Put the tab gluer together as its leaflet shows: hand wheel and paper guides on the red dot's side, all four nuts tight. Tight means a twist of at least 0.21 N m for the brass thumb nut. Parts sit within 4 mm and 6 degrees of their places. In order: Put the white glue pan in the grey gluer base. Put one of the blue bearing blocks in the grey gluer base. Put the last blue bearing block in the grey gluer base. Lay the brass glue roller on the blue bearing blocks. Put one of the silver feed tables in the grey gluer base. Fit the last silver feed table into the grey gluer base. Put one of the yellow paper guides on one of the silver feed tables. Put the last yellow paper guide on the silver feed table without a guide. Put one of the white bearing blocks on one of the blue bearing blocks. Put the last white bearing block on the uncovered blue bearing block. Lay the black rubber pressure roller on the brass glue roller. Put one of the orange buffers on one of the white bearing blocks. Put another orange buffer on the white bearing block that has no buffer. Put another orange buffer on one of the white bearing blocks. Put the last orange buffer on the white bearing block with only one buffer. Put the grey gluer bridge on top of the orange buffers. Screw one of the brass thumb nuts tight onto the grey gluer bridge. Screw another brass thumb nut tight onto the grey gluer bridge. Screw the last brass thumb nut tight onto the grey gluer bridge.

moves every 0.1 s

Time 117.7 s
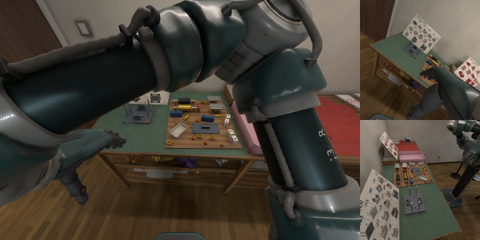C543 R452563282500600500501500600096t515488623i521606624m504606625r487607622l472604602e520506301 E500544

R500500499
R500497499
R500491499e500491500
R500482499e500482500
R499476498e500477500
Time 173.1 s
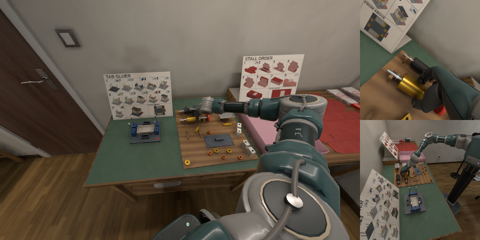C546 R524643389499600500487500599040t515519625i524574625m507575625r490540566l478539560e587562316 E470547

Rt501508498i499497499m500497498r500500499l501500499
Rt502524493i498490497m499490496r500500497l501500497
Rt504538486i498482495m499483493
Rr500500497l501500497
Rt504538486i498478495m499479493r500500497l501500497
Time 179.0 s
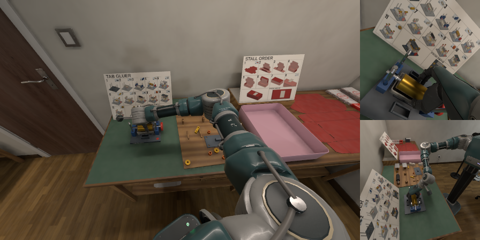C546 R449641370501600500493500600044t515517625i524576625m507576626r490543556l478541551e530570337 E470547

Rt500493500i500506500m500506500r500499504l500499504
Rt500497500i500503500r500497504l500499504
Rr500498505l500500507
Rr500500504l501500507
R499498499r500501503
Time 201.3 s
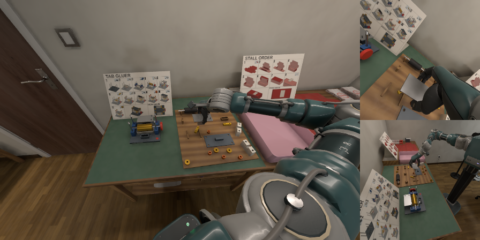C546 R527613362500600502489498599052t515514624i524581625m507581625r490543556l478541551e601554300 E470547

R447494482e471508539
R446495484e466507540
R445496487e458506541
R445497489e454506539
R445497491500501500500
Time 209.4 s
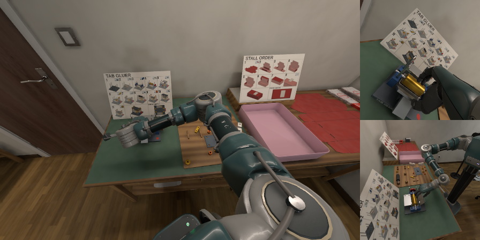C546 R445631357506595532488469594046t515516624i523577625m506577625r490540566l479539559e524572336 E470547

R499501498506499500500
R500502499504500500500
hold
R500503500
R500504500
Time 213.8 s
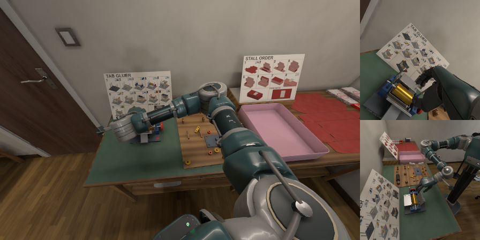C546 R445614356504594535480466592031t515524624i523570625m506572625r490540566l479539559e528563338 E470547

R503501494491469497500t500502500m500495500e542489500
R502502495491468496500t500502500m500499500e540491498
R500503495491468495500t501512497i500493498m500495498r500500497l500500498e536490497
R500503496492468495500t500499500i500499500m501500500r499500500l500499500e528489496
R500503496492468494500t500504499i500498499m500496499r500500499e522486497
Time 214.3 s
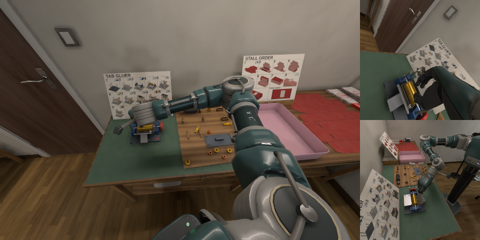C546 R446616353497598519431484570018t516531623i523563625m506566624r490540565l478539558e546558337 E470547

R500503496493468493500t499495502i500504501m500501501r500500501
R500502497494468492500m500501501r500500501
R499502497495468491500
R498502497496469491500
R498503497497469491500
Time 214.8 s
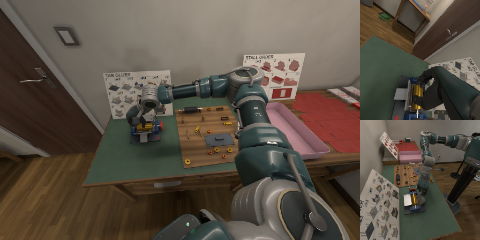C546 R446616352505600508402503521026t515526625i523567625m506567625r490540566l478539559e547550337 E470547

R499503496498468491500
R499503495499468490500
R499504495501468490500
R499504495502468490500e475501502
R500504495503468490500
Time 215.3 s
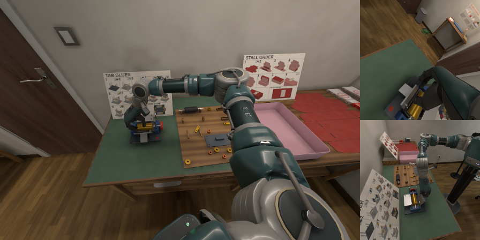C546 R446619350517598513409520465026t515526625i523567625m506567625r490540566l478539559e537552338 E470547

R499504495504468491500
R500505494505468491500
R500504495506469492500
R500505495507469493500e479499499
R501505495508469493500e482497499
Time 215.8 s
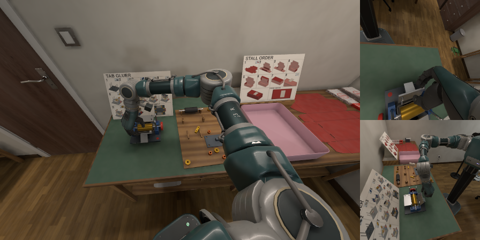C546 R446622349518593532447537424026t515526625i523567625m506567625r490540566l478539559e525553338 E470547

R501505496509468494500
R502506495509468495500
R502507496509469497500e494498499
R502508496509470498500e497498500
R502511497507478498500e498501499
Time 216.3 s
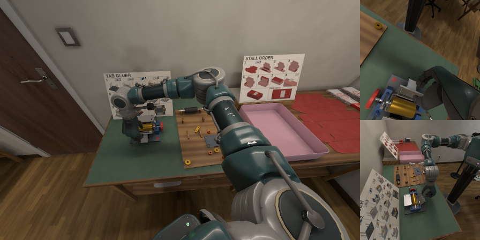C546 R447625349500585553498553415026t515526625i523567625m506567625r490540566l478539559e521552338 E470547

R501514498504488499500
R500510498501495500500
hold
hold
hold
R500500499
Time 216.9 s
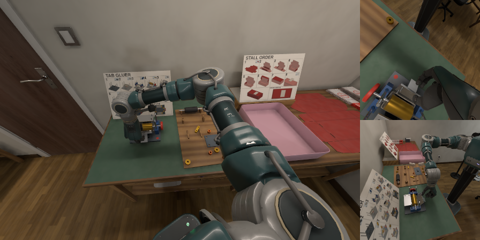C546 R447628348494583555508555417026t515526625i523567625m506567625r490540566l478539559e520552338 E470547

hold
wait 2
R499505502
R498510505500501500500
R497511506499501499500
R497509505
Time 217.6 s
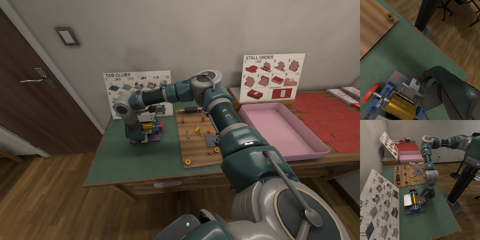C546 R446631351495584555507555417026t515526625i523567625m506567625r490540566l478539559e519554338 E470547

R498509504
R499510505
R500508504
R500505503
hold
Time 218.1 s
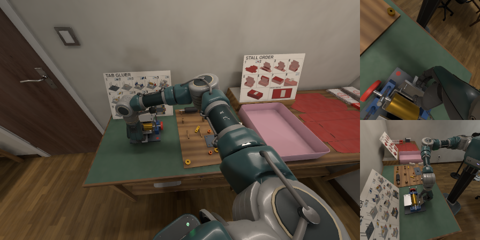C546 R446636353495584554508554416026t515526625i523567625m506567625r490540566l478539559e518557337 E470547

hold
hold
hold
R499500499
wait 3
Rt500507500i500495500m500495500
hold
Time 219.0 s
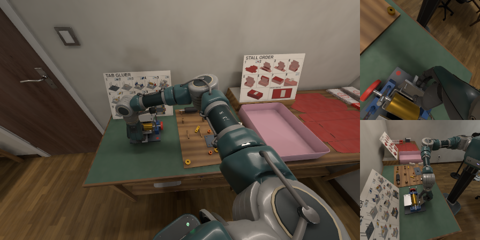C546 R446636354495584554508555417023t515528625i523566626m506566626r490540566l478539559e518557337 E470547

Rt500506500i500494500m500495500
Rt500505500i500494500m500495500
Rt500505500i500494500m500495500
Rt500505500i500494500m500494500
Rt500505500i500494500m500494500
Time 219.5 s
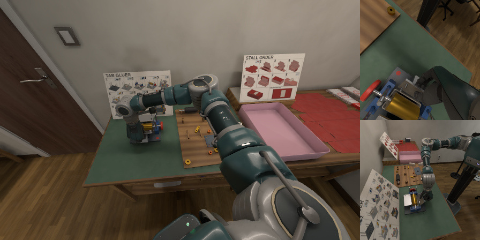C546 R446636354495584554508555417005t515537625i524557626m506557626r490540566l478539559e518557337 E470547

Rt500506500m500494500
Rt500507497i499497498m500498498
Rt501516494i498494497m499495496r500500498l501501498
Rt503524489i498490495m499491494r500500497
Ri498488495m499489494r500500497l501501497
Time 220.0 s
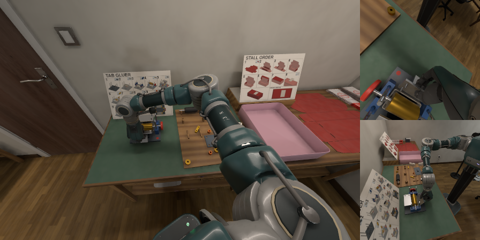C546 R446636354495584554508555417001t515540624i524555626m506556625r490540564l479539558e518557337 E470547

R500498498i497487495m499488494r500500497
R500496498r500500497l500500498
R500494498r500500497l500500498
R500493497r500500497l500500498
R500492497
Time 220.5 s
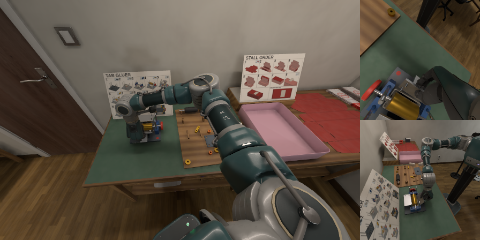C546 R446634353495584554508555417000t515540624i523555626m506555625r490540560l479540554e518557337 E470547

R500490497m500489495r500501497l500501498
R500492497
hold
Rr500501499l500501499
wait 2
Rt502522491m498489494r500501499
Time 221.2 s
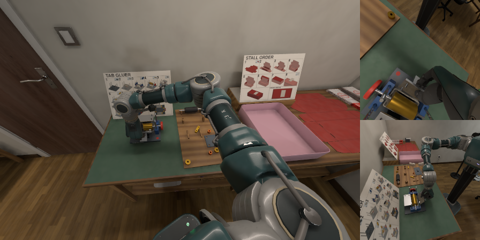C546 R446632353495584554508555417000t515540624i523555626m507555625r490542557l478542551e519555338 E470547

hold
hold
R499497497506500501500e501493500
R500496496512500501500
R500495496515500501500
